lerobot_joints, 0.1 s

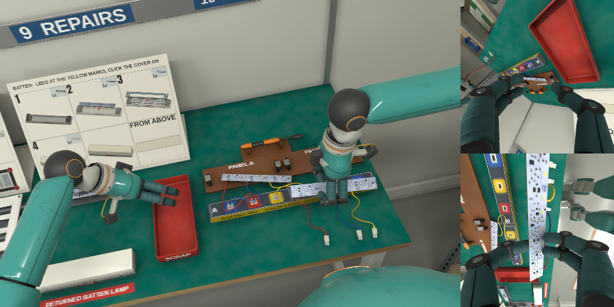R joints 110 52 -73 117 99 -82 -92, 394 -30 168, 1 12 -99, -100 -3 -2, 17, tips 0 -19 129, 12 16 130, -12 14 130. L joints 38 81 -7 103 113 -78 -102, 472 309 163, 16 -60 -78, 64 67 -38, 45, tips 0 32 146, 12 -30 147, -12 -30 147. Torso joints 435. Base. Camera -82 176 910, 65 -3 -76, -17 -98 -10
{"right_j1.pos": 110.3, "right_j2.pos": 51.7, "right_j3.pos": -72.9, "right_j4.pos": 117.2, "right_j5.pos": 99.4, "right_j6.pos": -82.1, "right_j7.pos": -91.7, "right_grip.pos": 14, "right_thumb_x.pos": 0.0, "right_thumb_y.pos": -19.1, "right_thumb_z.pos": 129.2, "right_index_x.pos": 11.5, "right_index_y.pos": 15.8, "right_index_z.pos": 130.5, "right_middle_x.pos": -11.5, "right_middle_y.pos": 14.5, "right_middle_z.pos": 130.4, "left_j1.pos": 38.3, "left_j2.pos": 81.1, "left_j3.pos": -6.6, "left_j4.pos": 102.5, "left_j5.pos": 113.0, "left_j6.pos": -77.6, "left_j7.pos": -102.2, "left_grip.pos": 35, "left_thumb_x.pos": 0.0, "left_thumb_y.pos": 31.5, "left_thumb_z.pos": 145.5, "left_index_x.pos": 11.5, "left_index_y.pos": -30.2, "left_index_z.pos": 146.6, "left_middle_x.pos": -11.5, "left_middle_y.pos": -30.2, "left_middle_z.pos": 146.9, "t1.pos": 435.1, "forward.pos": 0.0, "left.pos": 0.0, "turn_left.pos": 0.0}

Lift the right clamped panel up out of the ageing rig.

{"right_j1.pos": 111.1, "right_j2.pos": 57.2, "right_j3.pos": -69.3, "right_j4.pos": 118.2, "right_j5.pos": 103.4, "right_j6.pos": -83.0, "right_j7.pos": -91.2, "right_grip.pos": 2, "right_thumb_x.pos": 0.0, "right_thumb_y.pos": -15.8, "right_thumb_z.pos": 127.6, "right_index_x.pos": 11.5, "right_index_y.pos": 12.2, "right_index_z.pos": 128.8, "right_middle_x.pos": -11.5, "right_middle_y.pos": 11.5, "right_middle_z.pos": 128.8, "left_j1.pos": 38.5, "left_j2.pos": 81.0, "left_j3.pos": -6.7, "left_j4.pos": 102.6, "left_j5.pos": 112.8, "left_j6.pos": -77.6, "left_j7.pos": -102.0, "left_grip.pos": 36, "left_thumb_x.pos": 0.0, "left_thumb_y.pos": 32.0, "left_thumb_z.pos": 145.4, "left_index_x.pos": 11.5, "left_index_y.pos": -29.6, "left_index_z.pos": 146.6, "left_middle_x.pos": -11.5, "left_middle_y.pos": -30.5, "left_middle_z.pos": 146.8, "t1.pos": 435.3, "forward.pos": -0.1, "left.pos": 0.0, "turn_left.pos": 0.0}
